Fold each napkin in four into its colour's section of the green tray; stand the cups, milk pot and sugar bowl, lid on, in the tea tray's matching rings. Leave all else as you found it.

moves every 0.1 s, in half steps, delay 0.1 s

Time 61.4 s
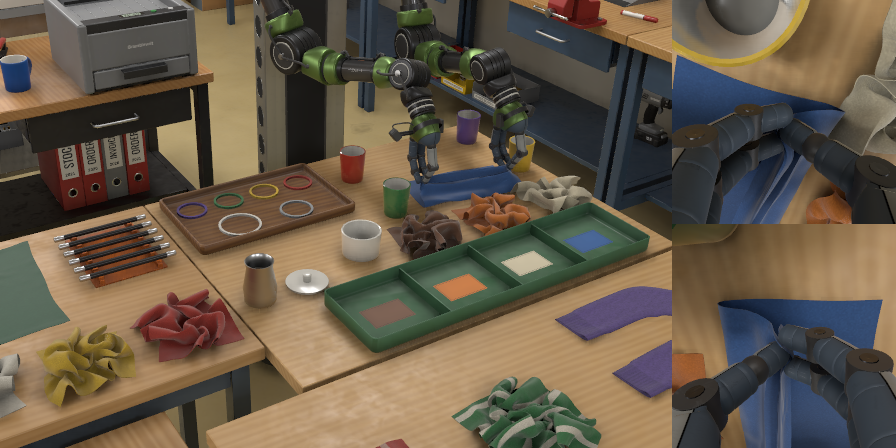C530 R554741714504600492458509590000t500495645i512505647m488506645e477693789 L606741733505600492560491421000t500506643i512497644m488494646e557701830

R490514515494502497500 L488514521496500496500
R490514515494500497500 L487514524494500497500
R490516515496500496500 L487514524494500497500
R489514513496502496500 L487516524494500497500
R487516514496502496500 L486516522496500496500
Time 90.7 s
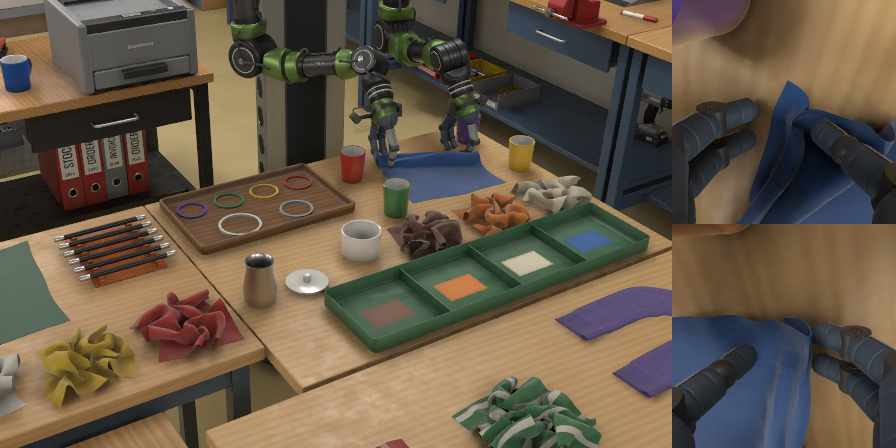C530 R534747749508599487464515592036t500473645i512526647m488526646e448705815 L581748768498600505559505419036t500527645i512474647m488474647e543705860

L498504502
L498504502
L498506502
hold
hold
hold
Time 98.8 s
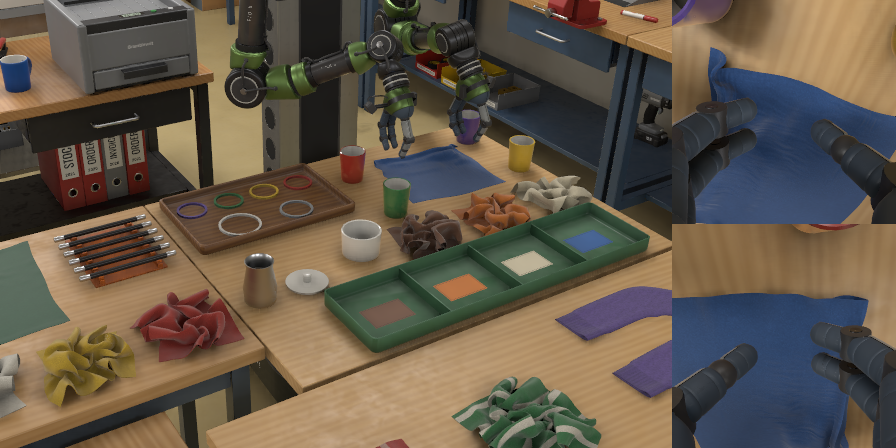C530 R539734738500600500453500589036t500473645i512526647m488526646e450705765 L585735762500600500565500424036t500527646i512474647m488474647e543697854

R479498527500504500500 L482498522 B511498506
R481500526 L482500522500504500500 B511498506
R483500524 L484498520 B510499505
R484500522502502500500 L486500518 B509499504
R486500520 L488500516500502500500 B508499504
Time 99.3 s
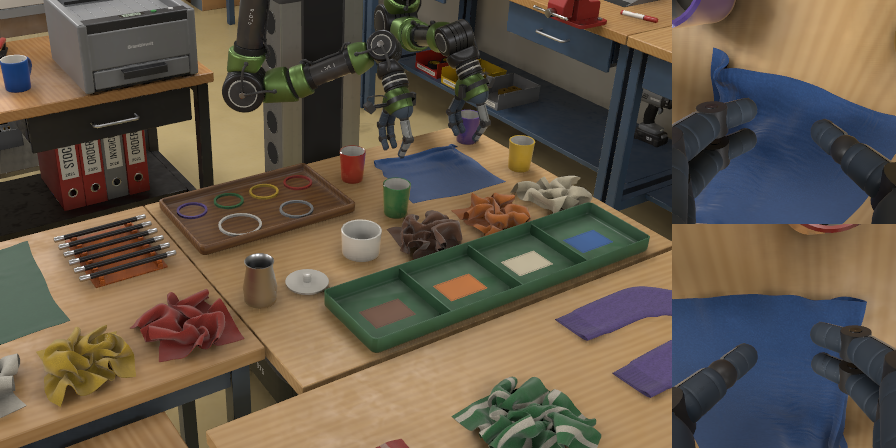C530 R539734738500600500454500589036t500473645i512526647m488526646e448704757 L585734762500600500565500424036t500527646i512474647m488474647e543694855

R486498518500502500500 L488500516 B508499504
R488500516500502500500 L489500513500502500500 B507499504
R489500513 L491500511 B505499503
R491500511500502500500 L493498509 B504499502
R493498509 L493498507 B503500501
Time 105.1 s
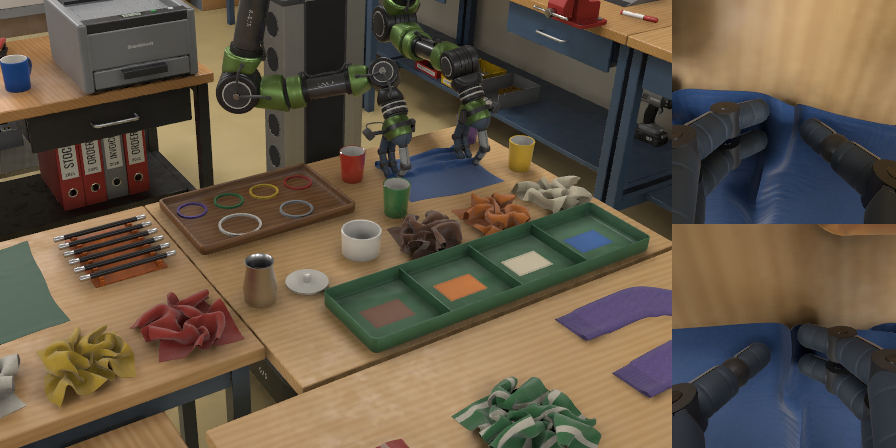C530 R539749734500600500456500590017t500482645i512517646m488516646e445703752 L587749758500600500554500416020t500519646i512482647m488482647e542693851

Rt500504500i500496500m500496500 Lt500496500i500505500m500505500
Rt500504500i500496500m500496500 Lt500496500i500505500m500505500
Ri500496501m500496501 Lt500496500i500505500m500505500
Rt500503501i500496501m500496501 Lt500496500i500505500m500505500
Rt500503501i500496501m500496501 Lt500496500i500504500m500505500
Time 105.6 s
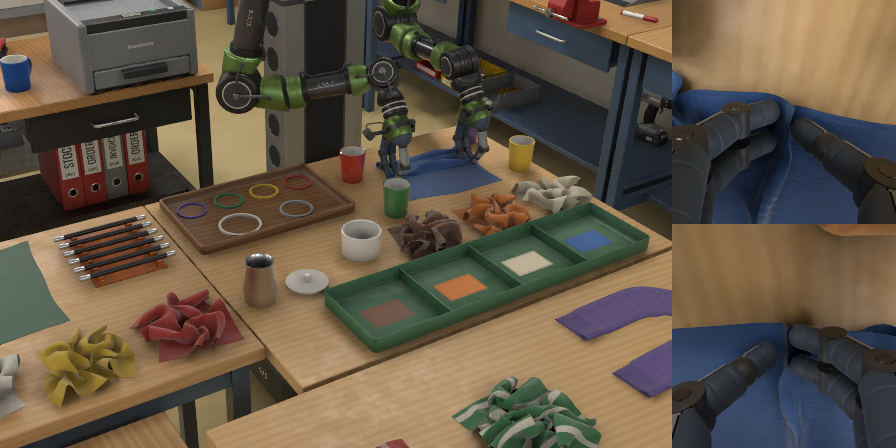C530 R539749734500600500456500590006t500488645i512512646m488511646e445703752 L587749758500600500554500416007t500513645i512489646m488489646e542693851

Rt500504500i500495500m500495500 Lt500496500i500505500m500505500
Rt500505500i500494500m500494500 Lt500496500m500505500
Rt500501499i500494499m500493499 Lt500496500i500504500m500505500
Ri500493499m500493499 Lt500496500i500505500m500505500
Rt500504498i500497498m500497498 Lt500501500i500505500m500506500
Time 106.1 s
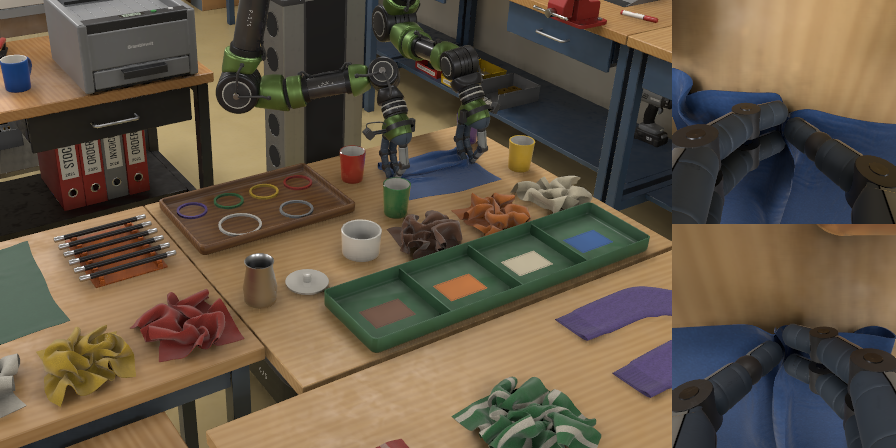C530 R539749734500600500456500590000t500490646i512507647m488506648e445703752 L587749758500600500554500416000t500509645i512494647m488494647e542693851

Rt500506498i500497498m500497498 Lt500499500i500503500m500502500
Rt500508498i500497498m500497498 Lt500495498i500504498m500505498
R500504500t500512496i500493497m500492497 L500508500t500489495i500507496m500507496
R500502500t500517492i500488494m500488494 L500504500t500483492i500511494m500512494
R500496502t500518491i500486494m500486493 L500498500t500481491i500513493m500514493
R500490500 L498492498
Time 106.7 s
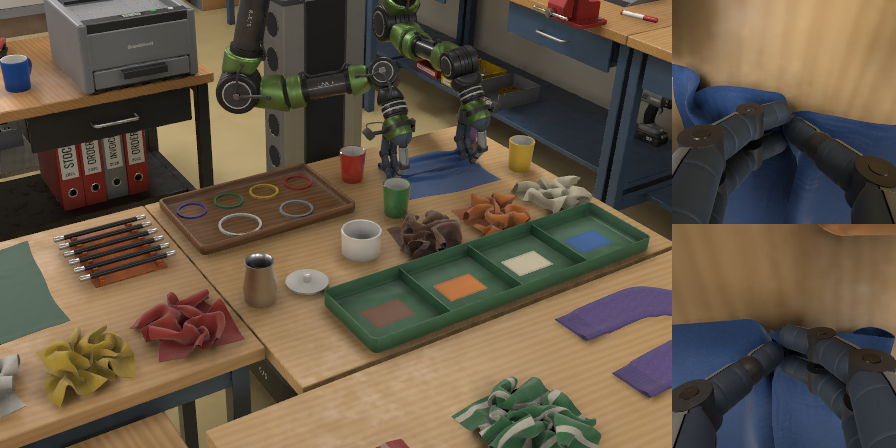C530 R539749734500600500456500590000t500492645i512505646m488505647e445703752 L587749758500600500554500416000t500509645i512496647m488496647e542693851

R502482500 L498486498m500514493
R502478500 L500480496
R502478498 L500478496
R504478498 L500478496
R504478496 L502478496
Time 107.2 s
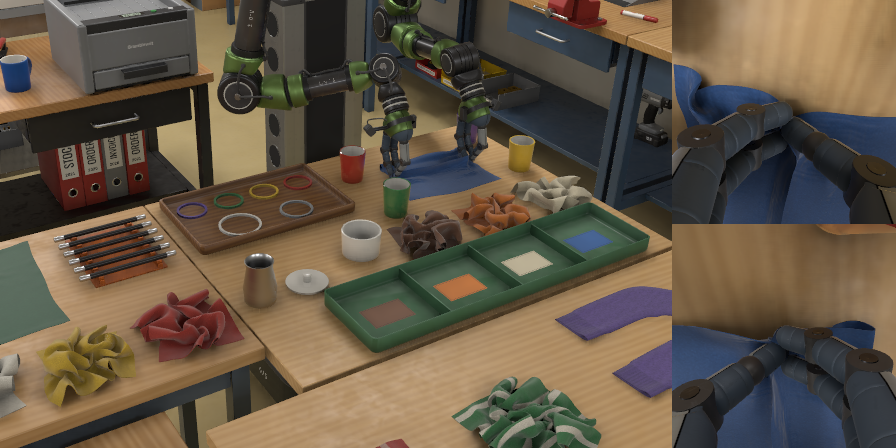C530 R539747734500600500456500590000t500492645i512504646m488505647e446703752 L587747758500600500554500416000t500507645i512497646m488496647e543694851

R505478493 L502478496
R503480494 L502482496
R503486494 L502484496
R502490496
hold
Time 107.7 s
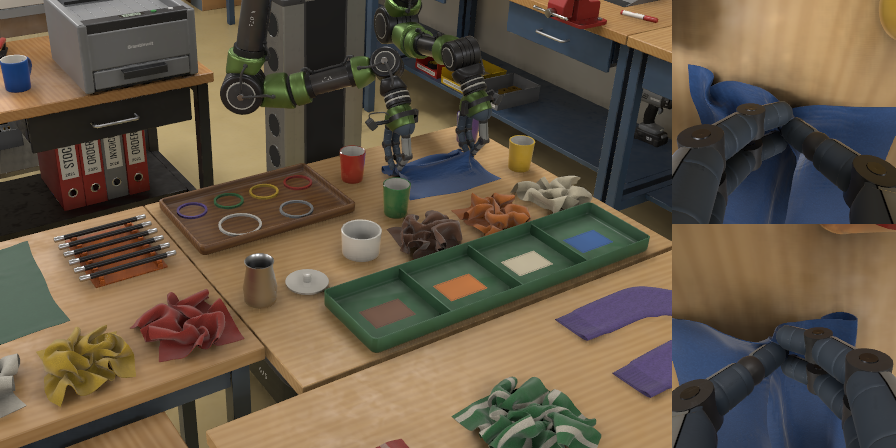C530 R540742733500600500456500590000t500492645i512504646m488505647e448703752 L587743756500600500554500416000t500507645i512497646m488496647e544694850

hold
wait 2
L500498500
R500492502e502494500 L500492500e500492500
R500480502e500480500 L500480500e500480500
R500462500e500464500 L500462500e500462500
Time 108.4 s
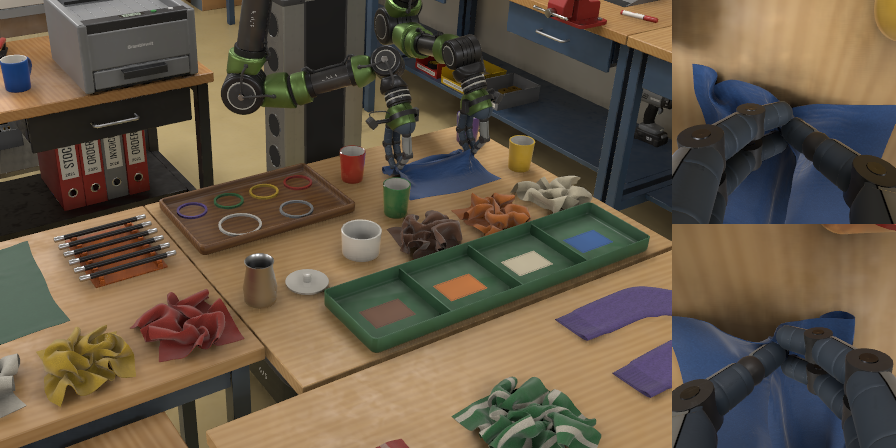C530 R540741733500600500456500590000t500492645i512504646m488505647e448703753 L588742756500600500554500416000t500507645i512497646m488496647e544694850

R500446500e502452500 L500444500e500450500
R500434500e502446500 L498434500e500444500
R498432500e502444500 L498432500e500444500
R498436500e502444500 L498438500e500444500
R498442500e500444500 L500444500e500444500
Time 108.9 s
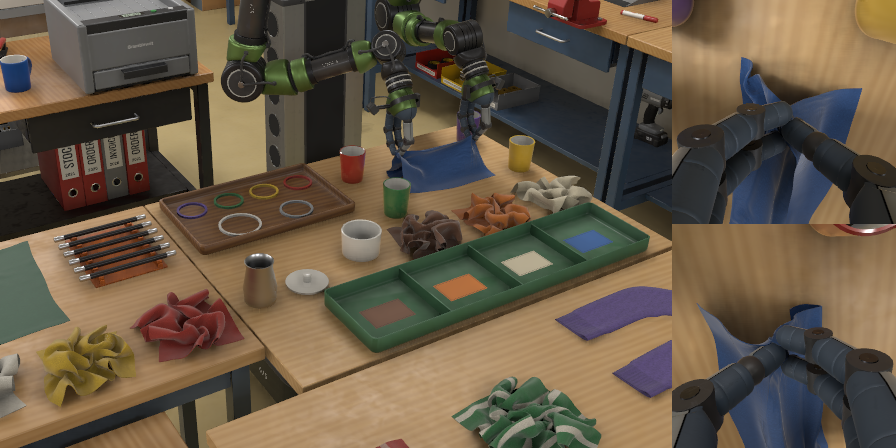C530 R540731733500600500456500590000t500492645i512504646m488505647e449695753 L588731756500600500554500416000t500507645i512497646m488496647e544686849

R500446500e500444500 L500444500e500444500
R500444500e500444500 L500444502e500444500
R500446502e500444500 L498444502e498444500
R498448502e500444500 L498448502e498444502
R498456502e498444500 L498456500e498444502
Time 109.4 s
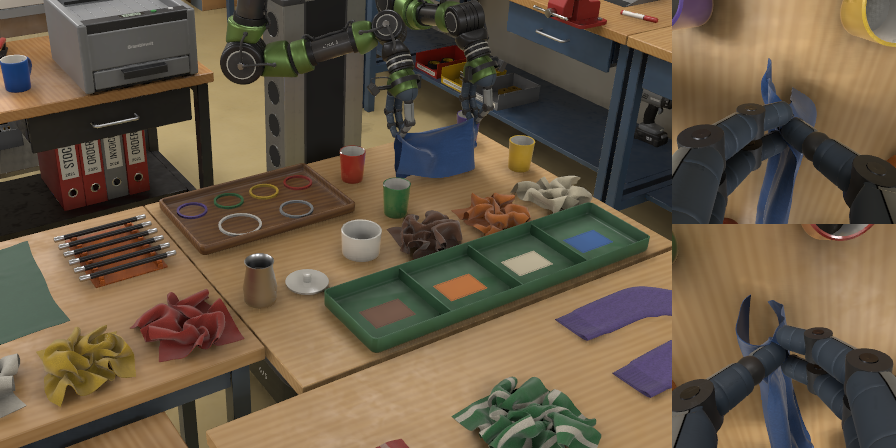C530 R540720732500600500456500590000t500492645i512504646m488505647e449684753 L588720756500600500554500416000t500507645i512497646m488496647e544675849

R498472500e496458500 L500472500e500458502
hold
hold
hold
hold
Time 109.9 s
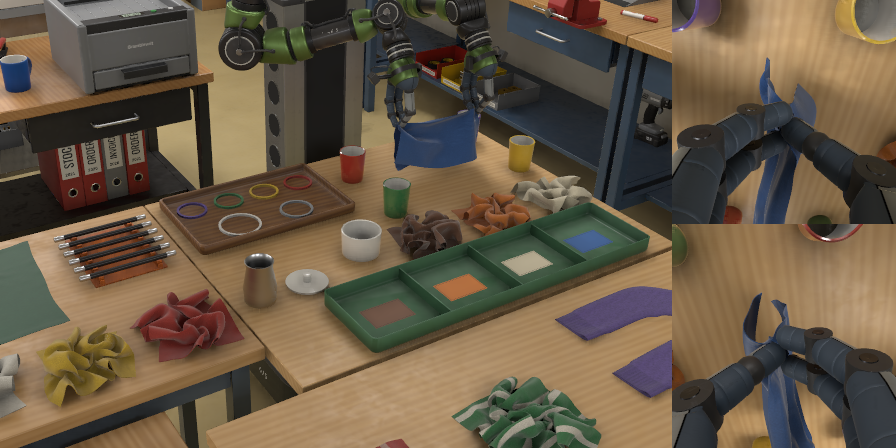C530 R540714733500600500456500590000t500492645i512504646m488505647e448676753 L588715756500600500554500416000t500507645i512497646m488496647e544667850

hold
hold
hold
hold
hold
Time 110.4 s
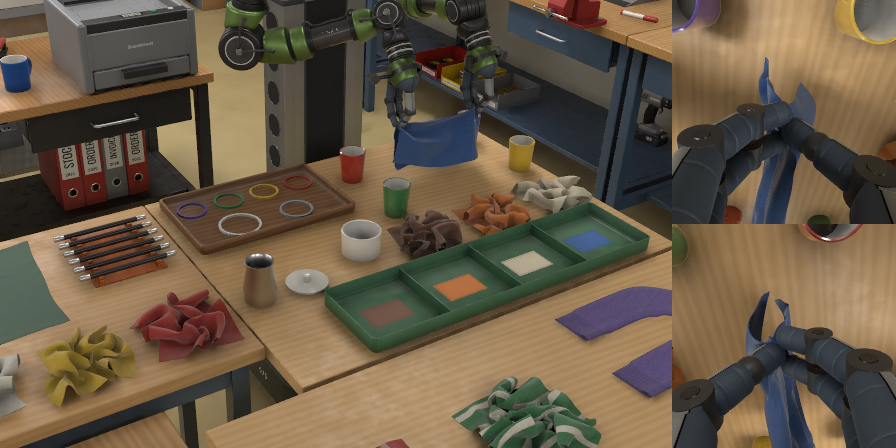C530 R540714733500600500456500590000t500492645i512504646m488505647e448676753 L588714756500600500554500416000t500507645i512497646m488496647e544667850

hold
hold
hold
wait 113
R502498496500496500500 L496498502500496500500
R503498490500492500500 L495498507500492500500
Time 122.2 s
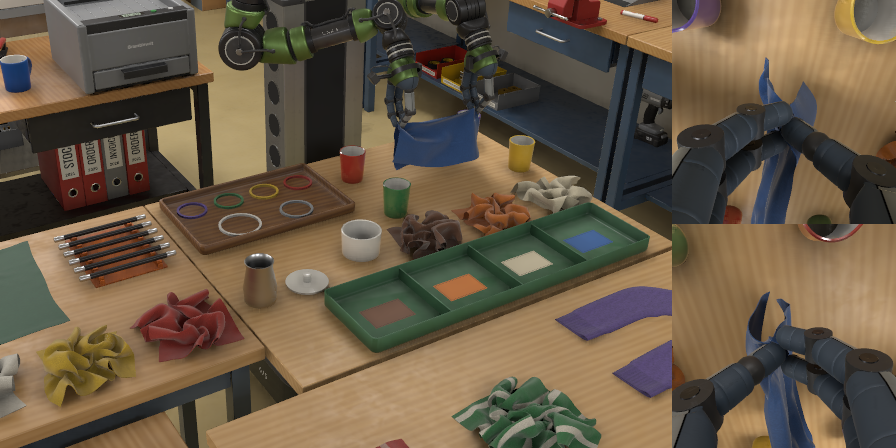C530 R540714733500600500456500590000t500492645i512504646m488505647e448676753 L588714756500600500554500416000t500507645i512497646m488496647e544667850

R506498479500484500500 L489500511500486500500
R507500473498478500500 L486500514500482500500
R510500465498472500500 L480500514500476500500
R511500460498466498500 L474500515500472500500
R515500458500464498500 L469500514500470500500
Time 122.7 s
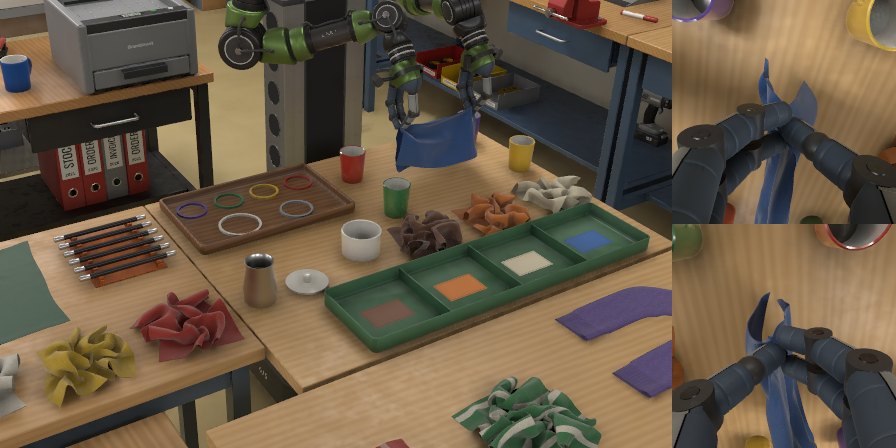C530 R541714729499600500446500584000t500492645i512504646m488505647e448676754 L586714758500600500562500422000t500507645i512497646m488496647e546666853

R515500458500462498500 L465500514500468500500
R517500460498462498500 L463500512500468500500
R517500460498464498500 L463498510500468500500
R520500461498470500500 L461498509500468500500
R522500461496476500500 L457498507498466500500
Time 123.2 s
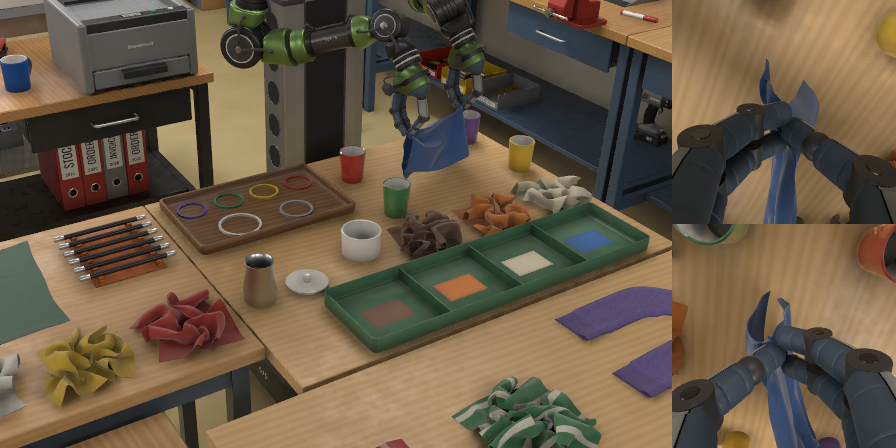C530 R545714720500600500427500568000t500492645i512504646m488505647e451676756 L579714761500600500577500437000t500507645i512497646m488496647e556665857

R522502463494486499500 L450500506498466502500
R524502463492494499500 L444500503496464502500
R524502465492500499500 L437502499496464504500
R526500465492502499500 L433502496496464504500
R525502469492504499500 L431502492499464506500
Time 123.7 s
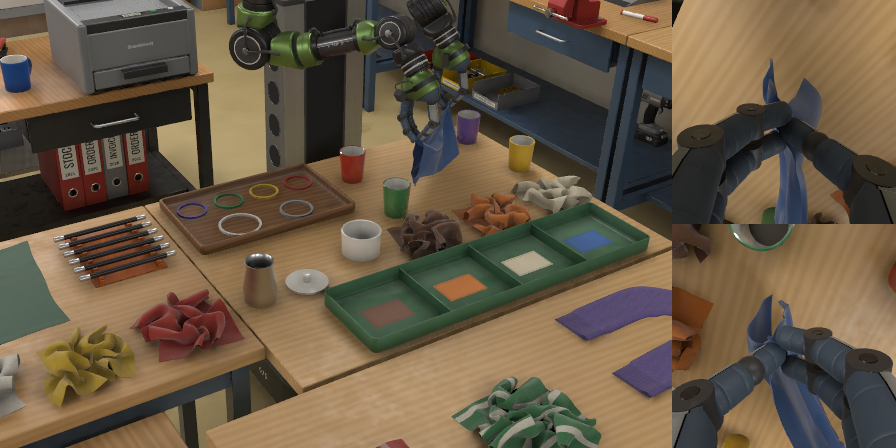C530 R549715714500600497420502560000t500492645i512504646m488505647e456677756 L570714762499600498589500454000t500507645i512497646m488496647e570666855

R523502471492504499500 L428502490499466506500
R521502475492502499500 L430502488497470506500
R520502482492500499500 L434504486495474509500
R520504486 L438504483493482511500
R523506489494498499500 L439506481491486513500
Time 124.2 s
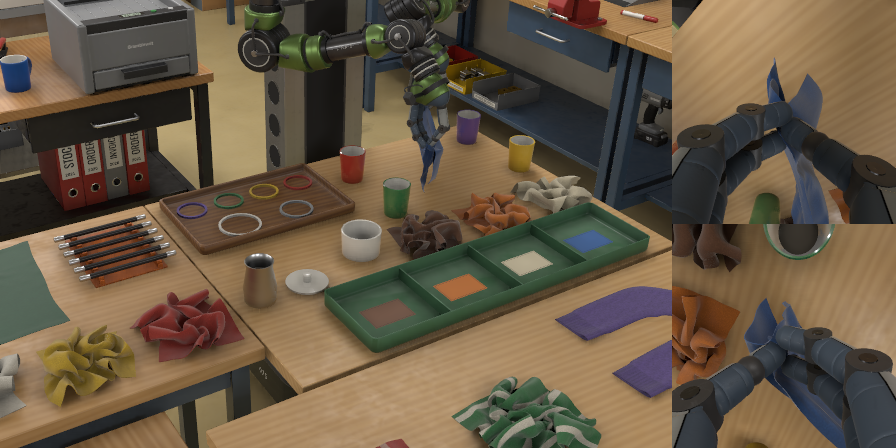C530 R554715707500600491421506561000t500492645i512504646m488505647e461678754 L556715759496600495597503478000t500507645i512497646m488496647e578670843

R523508493494496499500 L439508481492492515500
R524510497494496499500 L441510479490492515500
R524508499496496496500 L445510480489494513500
R522508501496496498500 L452510482491494511500
R517508504 L460508483493496511500
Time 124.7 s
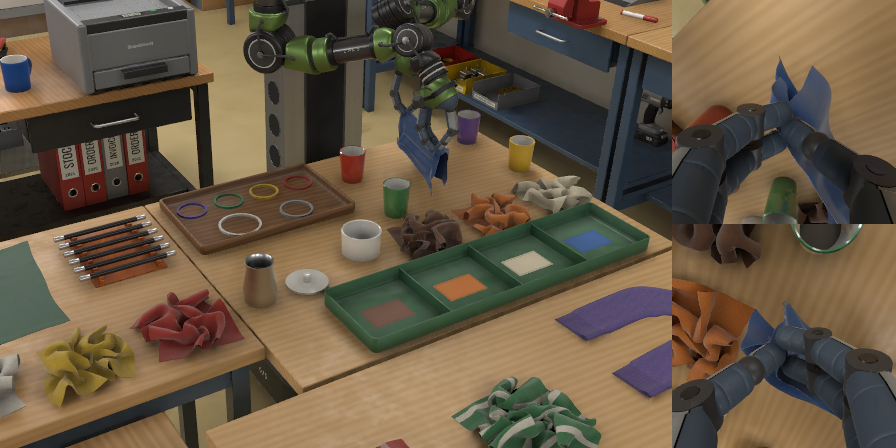C530 R559717706501599487420509559000t500492645i512503646m488505647e464678753 L544717755487598487598511484000t500507645i512497646m488496647e579672837

R513506505496498498500 L468506488495498509500
R506504503498498498500 L481504492
hold
hold
hold
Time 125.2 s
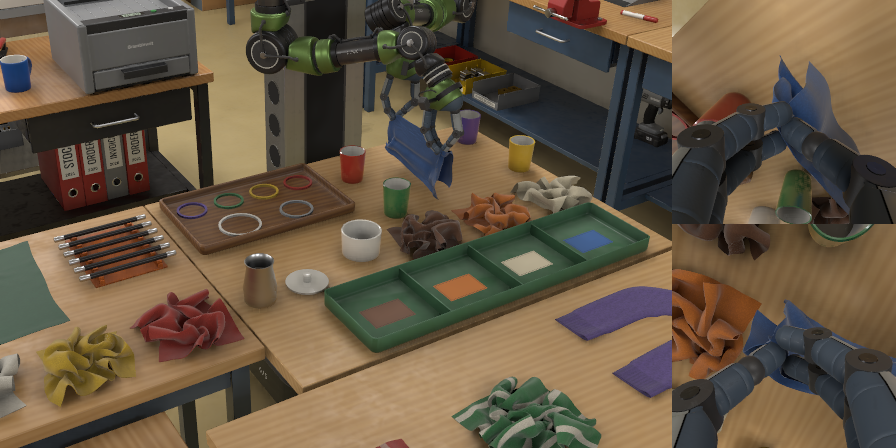C530 R562718706502599486419510557000t500492645i512503646m488506647e465678752 L538718752483597484598515486000t500507645i512497646m488496647e578673834

hold
hold
hold
hold
hold
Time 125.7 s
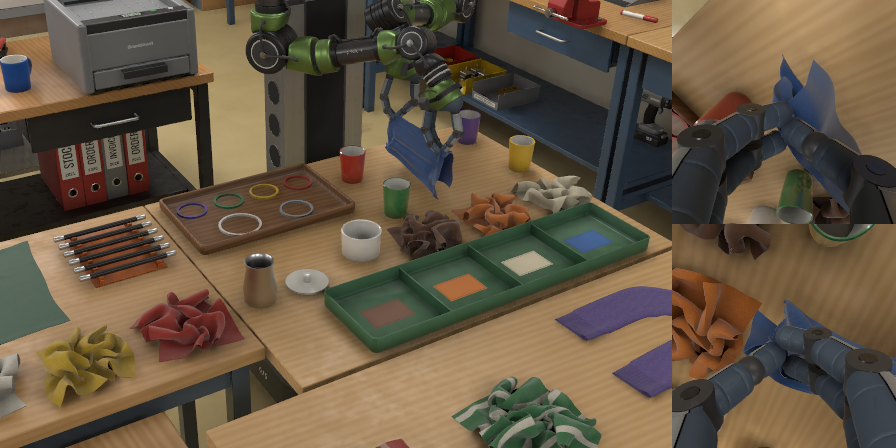C530 R562718706502599486419510557000t500492645i512503646m488506647e465678752 L538718752483597484598515486000t500507645i512497646m488496647e578673834

hold
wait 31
R502502502 L500502504500498500500
R506506503500500500500 L505508505500496498500
R511514509502498500500 L509514509500492498500
R517520510502496500500 L514520513502490498500
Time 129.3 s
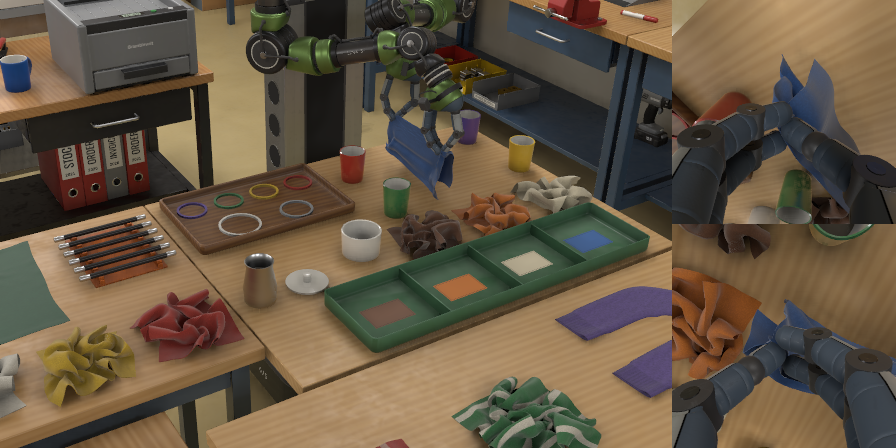C530 R562719706502599486419510557000t500492645i512503646m488506647e466678752 L538719752483597484598515487000t500507645i512497646m488496647e578673834

R522526514502494500500 L518526516502488496500
R526530515502492500500 L522532518502488496500
R528532517502492500500 L524534519503486494500
R530534519504492500500 L524534519504486496500
R530534519504492500500 L526534519504484496500
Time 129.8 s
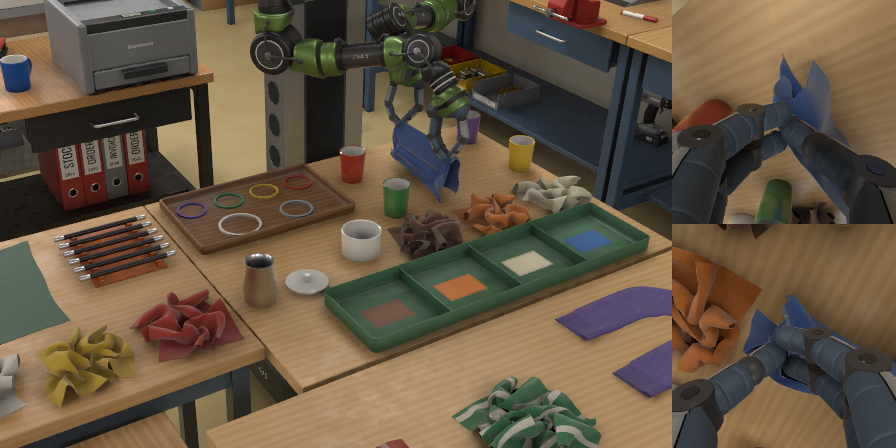C530 R566724709502599487416509554000t500492645i512503646m488506647e468678751 L542724754487598483599513495000t500507645i512497646m488496647e579672836

R530534519504492500500 L526534519504484496500
R530532519504492500500 L526534519503484494500
R530532519504492500500 L527534521503484494500
R531532521502492500500 L529532521501484494500
R531532521502492500500 L529532521502486496500
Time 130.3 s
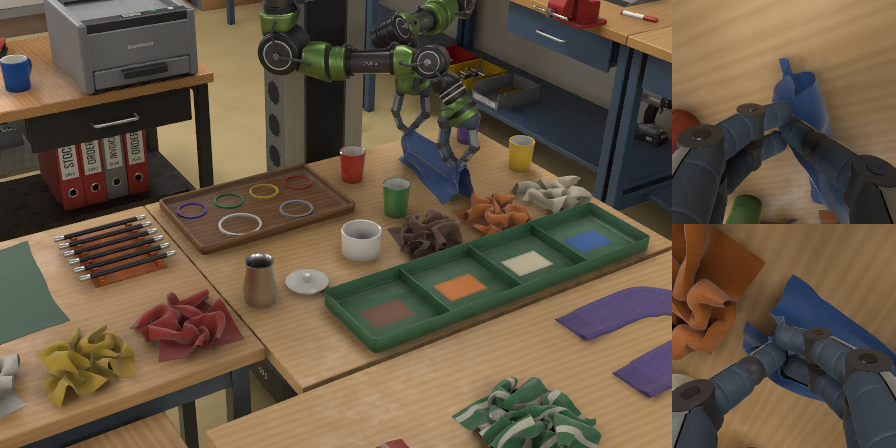C530 R572731712503599490413507550000t500492645i512503646m488506647e473678750 L547731758492598484599509506000t500507645i512497646m488496647e580671839

R531532521502492500500 L529532521504488496500
R532530518502492500500 L529532521504490498500
R532530518500492502500 L531532523506492497500
R531530521500492502500 L531530523506492497500
R533530520500492502500 L531530523
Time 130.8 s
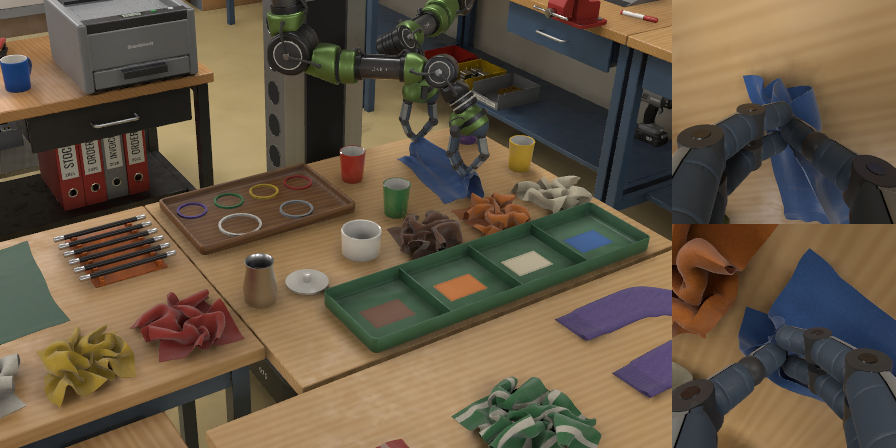C530 R579737716502600492411506545000t500492645i512503646m488506647e478677749 L553737761495599485599507514000t500507645i512497646m488496647e579670842

R531530521500492500500 L531530523504494498500
R533528520500490500500 L533530522504494498500
R531528521500490500500 L533530522504492498500
R530526519500492502500 L531526523504494500500
R526524517500494502500 L526524519504494500500
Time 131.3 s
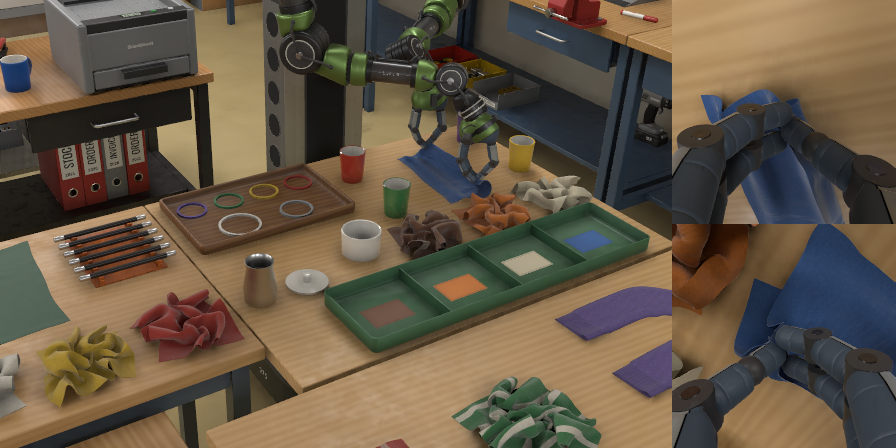C530 R586743720502600492408505539000t500493645i512503646m488506647e485676748 L560743765497599488598505519000t500507645i512497646m488496647e577669846

R522518514500494500500 L522518516
R515512510 L516514512502496498500
R509508507
hold
R500500502500500500500
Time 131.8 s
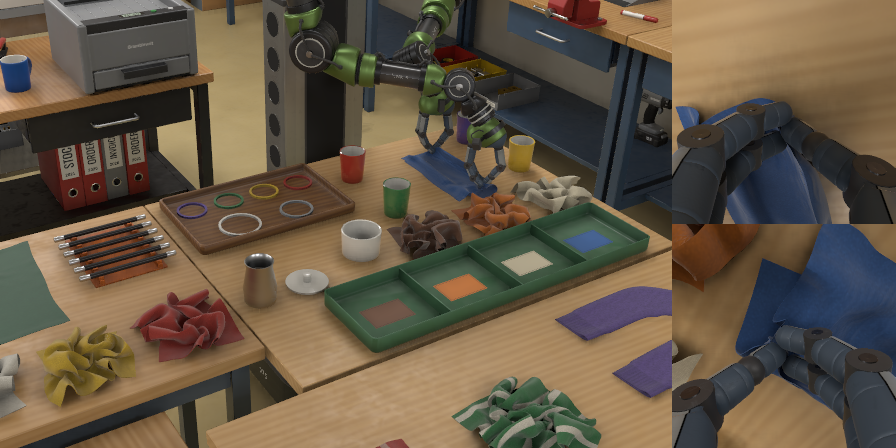C530 R590747723501600492407504535000t500493645i512503646m488506647e489675748 L565747768498599490597504522000t500507645i512497646m488496647e574668849

L500500502
hold
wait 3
R502498502 L500498502
R506498503 L504496504
R515496506500498500500 L511496507
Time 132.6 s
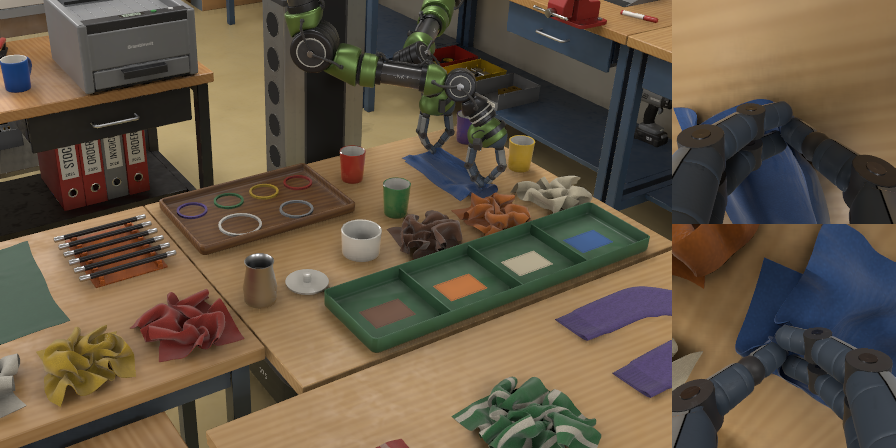C530 R590747723501600492407504535000t500493645i512503646m488506647e490675748 L565747769498600490597504522000t500507645i512497646m488496647e574668849

R519496510 L515496510
R524496513 L518496512
R524496513500498500500 L520496512
R526496515500496500500 L520498512
R524498515 L520500512
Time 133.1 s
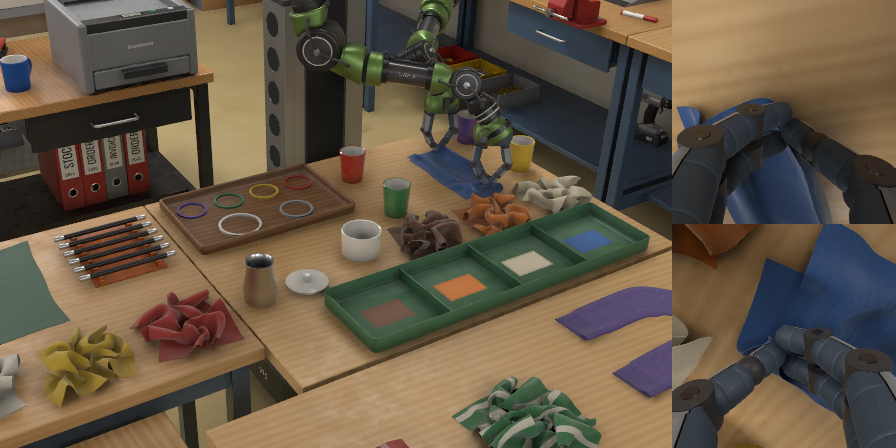C530 R594747725501600492406504534000t500493645i512503646m488506647e494674748 L568747770498600490597504522000t500507645i512497646m488496647e572667852

R524502515500494498500 L520502514
R524502515 L520502514
R520504514500496498500 L518504512
R515502510 L513502509
R509502507500498500500 L507502505
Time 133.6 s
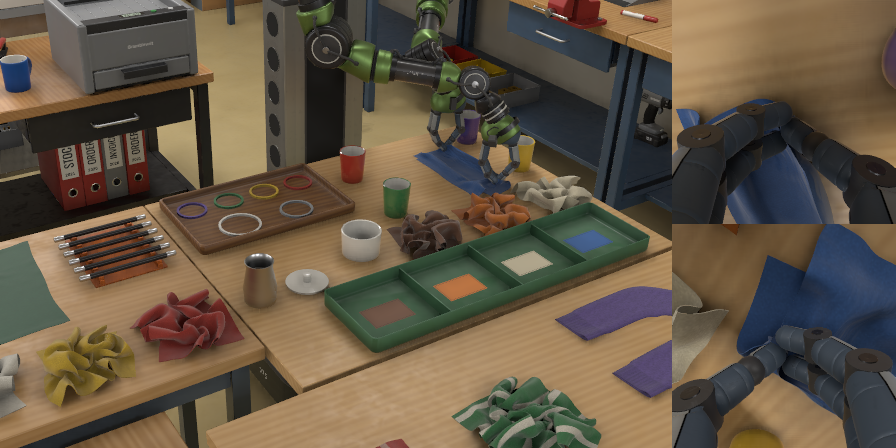C530 R599747728502600492405504531000t500493645i512503646m488505647e498673748 L573747772498600490597504522000t500507645i512497646m488496647e568666855

hold
L500500502
hold
hold
hold
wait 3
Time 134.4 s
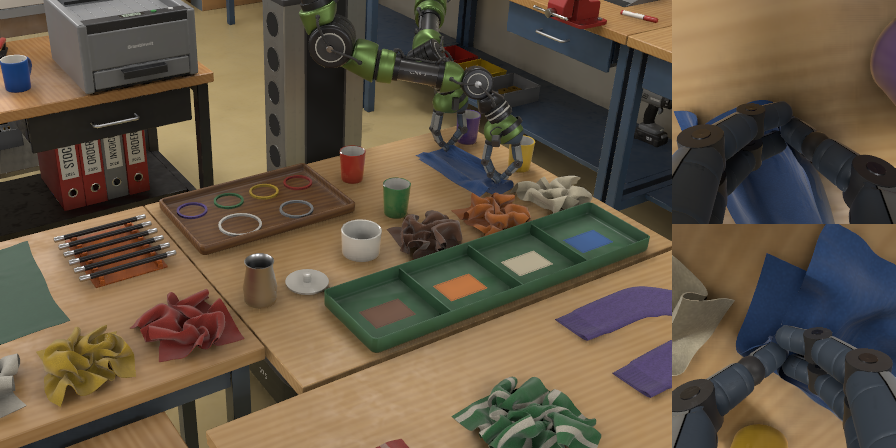C530 R601748729502600492405504530000t500493645i512503646m488505647e500672748 L574748773498600490597504522000t500507645i512497646m488496647e566665856

L496498500
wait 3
R498490498 L496490500
R496480498 L494480499
R496462498 L492462497
R494448499 L491450495
R492436497 L489438493
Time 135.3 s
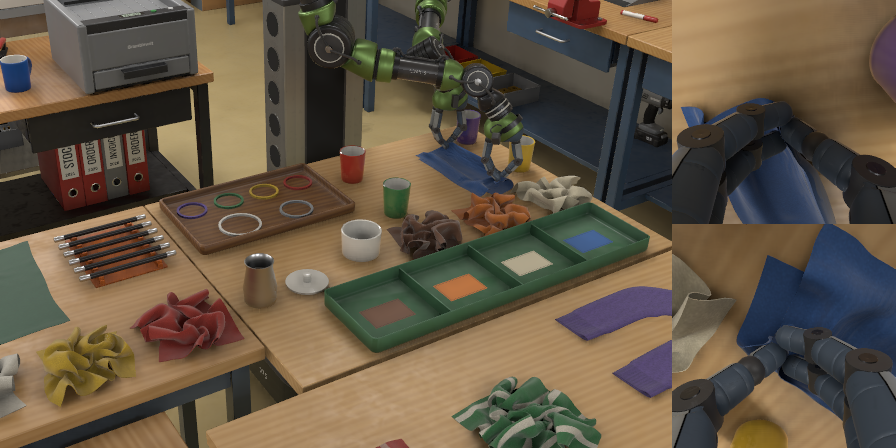C530 R601745729502600492405504530000t500493645i512503646m488505647e499672748 L573745773498600490597504522000t500507645i512497646m488496647e567665856

R489430495 L489432491
R487430493 L491430493502500500500
R485434492500502500500 L493434495502502500500
R477438489500506500500 L498438496504506500500
R468440486502510500500 L498440498506510499500
